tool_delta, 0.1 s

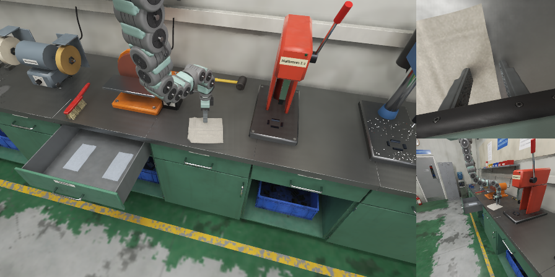R -14 1004 1086, 0 100 -1, 1 1 100, 46. Base. Camera 1876, 0 74 67, 100 0 0

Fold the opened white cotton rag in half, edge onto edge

R500501505499499500497 B500500500
